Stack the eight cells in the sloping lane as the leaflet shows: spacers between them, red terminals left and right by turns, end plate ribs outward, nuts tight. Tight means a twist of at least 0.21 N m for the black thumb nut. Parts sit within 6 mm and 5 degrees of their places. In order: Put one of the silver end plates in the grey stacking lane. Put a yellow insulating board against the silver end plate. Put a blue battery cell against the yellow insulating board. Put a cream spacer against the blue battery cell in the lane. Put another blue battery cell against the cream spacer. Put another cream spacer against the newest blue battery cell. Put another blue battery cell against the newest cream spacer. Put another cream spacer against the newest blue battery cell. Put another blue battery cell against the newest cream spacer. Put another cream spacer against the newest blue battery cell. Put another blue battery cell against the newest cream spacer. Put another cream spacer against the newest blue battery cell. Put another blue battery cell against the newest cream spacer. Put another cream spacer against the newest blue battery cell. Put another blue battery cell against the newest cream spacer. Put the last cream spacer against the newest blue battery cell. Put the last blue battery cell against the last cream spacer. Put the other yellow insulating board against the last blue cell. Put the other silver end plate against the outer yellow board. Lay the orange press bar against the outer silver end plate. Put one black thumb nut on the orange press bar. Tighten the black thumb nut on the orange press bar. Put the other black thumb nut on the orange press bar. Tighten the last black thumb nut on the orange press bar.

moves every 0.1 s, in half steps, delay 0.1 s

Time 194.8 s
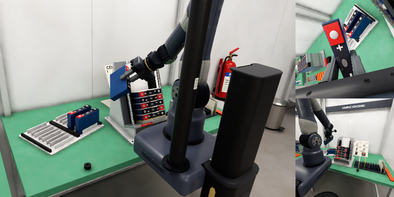C523 R483594509425562523565564541027e549491449

R537490523490532514500
R539492523490532514500
R539494525490534514500
R540496530488534513500
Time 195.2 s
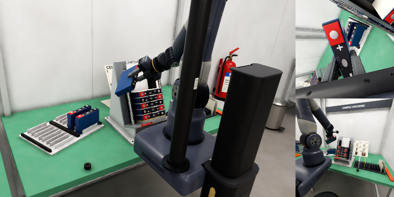C523 R492593514427558536566572519027e550491445

R538498533488532513500
R538500535488532513500
R535504537488532513500
R537506537488532513500
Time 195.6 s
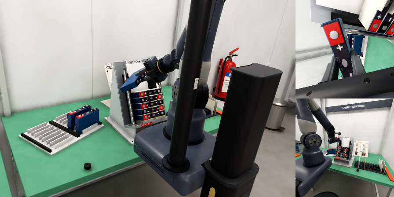C523 R500594521433556548562579495027e549491446

R539508538488532513500
R539510540489532511500
R538512542489532511500
R538512544489532511500
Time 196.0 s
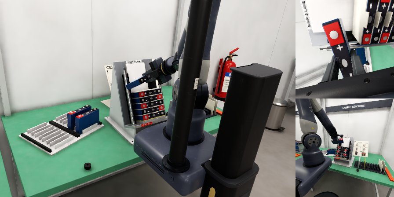C523 R508597530441556558551581473027e547491452

R538514544489532511500
R534514541489528511500
R527510530492522508500
R517506519495514505500
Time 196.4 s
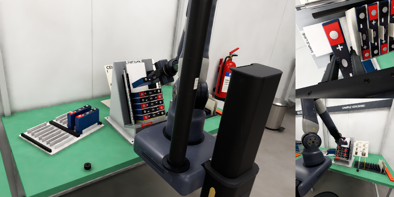C523 R515601539451558565537581455027e547491462

R508500508499506504500
R504496501501502502500
hold
R501494498504500501500
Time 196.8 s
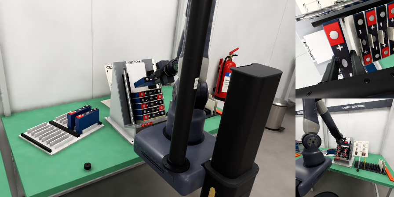C523 R517602541454559566534580451027e547491464

hold
R501496498503500503500
R501496498
hold
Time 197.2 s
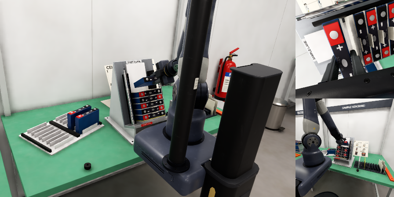C523 R517602541453558566534581452027e547491465

hold
hold
R500494500
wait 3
R498502501
R495510505
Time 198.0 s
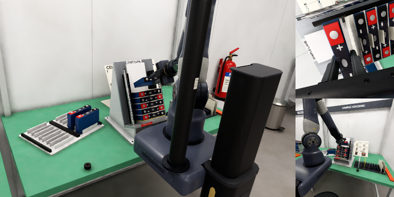C523 R517602541453558566534581452027e547491465

R490516512
R487520517
R486518519
R486514519
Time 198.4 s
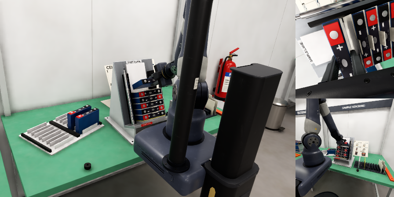C523 R515606544453558567533581452027e545493473

R487512517
R485512517
R485510517
R487508515
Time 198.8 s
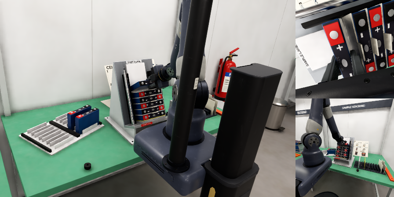C523 R511610548454558567533581452027e543495482

R491506510
R494502507
hold
hold
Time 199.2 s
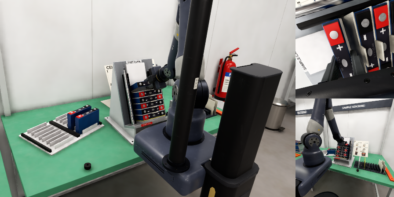C523 R509612551454558567533581452027e541497487

hold
R499498498500498500514
R499498498500498500506
hold
R501498498
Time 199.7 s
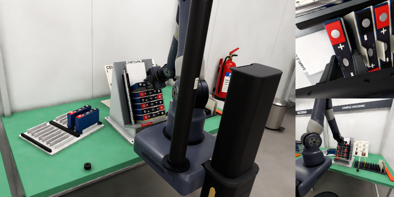C523 R509612551454559566534581452034e541497487

R504494493
R511484482
R518474472
R525468463
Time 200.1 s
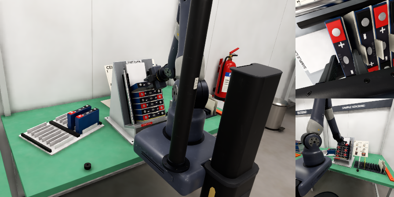C523 R510611550453559566534581452033e542496485

R524470465
R517480478
R509492490
hold
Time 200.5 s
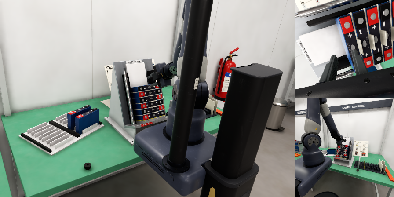C523 R514605543453558566534581453033e545493473

hold
hold
R506494500497504503500
R516490502494508507500
R530486510490514512500
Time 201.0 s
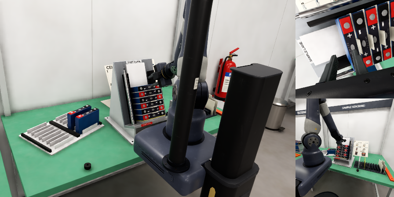C523 R515605543453559566533581451033e546493471

R543488518487518515503
R556492530485522517500
R564496539484524519492
R572502549483524516500
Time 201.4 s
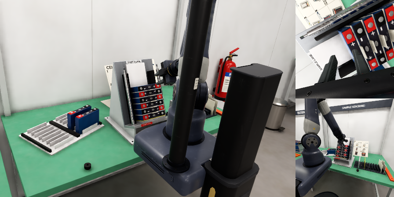C523 R524602547456560567517579441036e548492469

R578510555481524516490
R580516557481524516500
R576518556484522514497
R575520558484520514500
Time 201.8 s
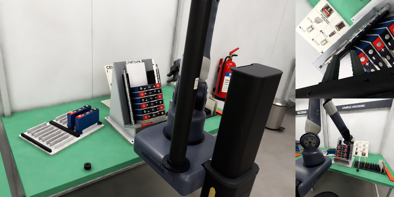C523 R540604558460563566496571430025e553494478

R577522559484520512500
R575522558484520512500
R573524560484520512496
R571528559484520512500
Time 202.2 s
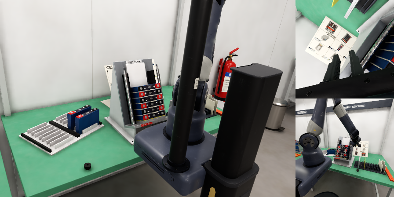C523 R556609571462567564479561423022e561499490

R571528559486520513500
R571526559486520513500
R571526559487518511500
R571528557485520510500
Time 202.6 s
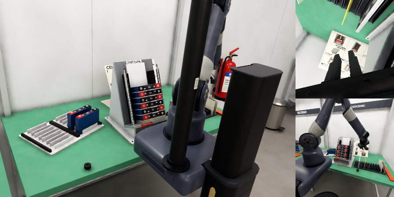C523 R572615584464571561462549421018e570507501

R571532557484520512500
R569532557484520512500
R570534555484522512500
R568534554484522512500
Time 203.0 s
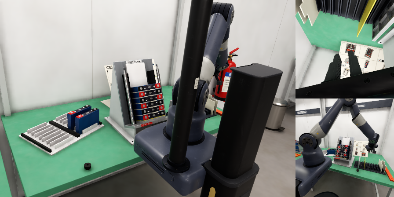C523 R587622597466575557448535422018e578518511

R567536556484524514500
R562536553482524514500
R558536547480524513500
R553538542480524513500
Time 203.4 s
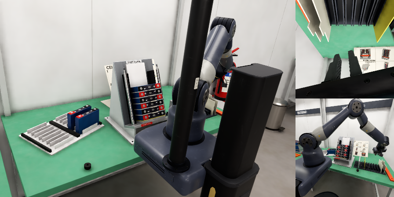C523 R602630609467579552432519429018e586533520

R544540535482524512500
R530544525485520508500
R517544515490514506500
R507544506495508503500
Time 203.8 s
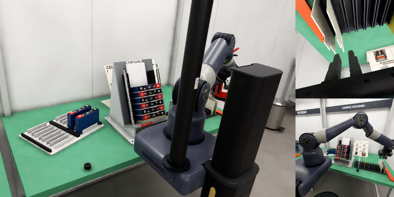C523 R611640617468583545420503440018e591549527

R500542500
R498532499
R498518499502500501500
R498508499
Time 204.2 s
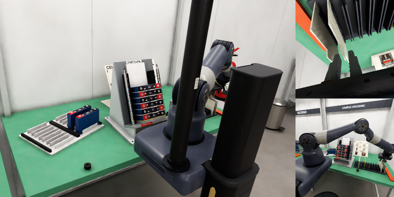C523 R612648618469584544418500442018e593557529

hold
R499498498
R499498498500500500482
hold
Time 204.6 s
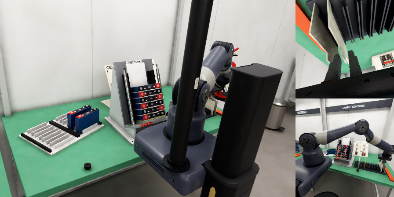C523 R612650618468584545418500442018e593558529

hold
hold
hold
hold
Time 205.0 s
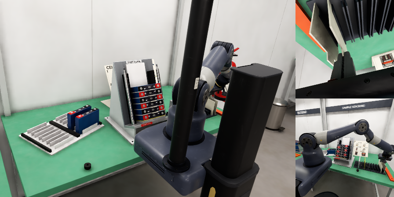C523 R612650618468584545418500442002e593558529

hold
hold
R497498495
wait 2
R497498497
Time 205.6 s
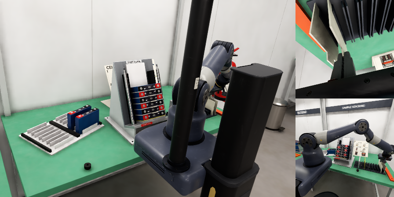C523 R612650618469584545418501442002e593557529

hold
R497496497
R497488497
R497476497
R499460498
R498446499
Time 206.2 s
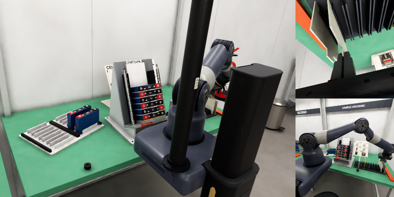C523 R612647618469584545418500442002e592555529

R500436500
R500434500500498500500
R499436496504496499500
R494438492508490500500
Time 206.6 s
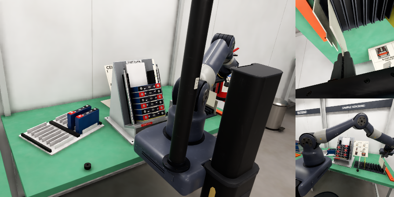C523 R612633618468584545419500442002e591549527

R486444484515484500500
R480448476519476497500
R472450465521472498500
R467448455523470498500
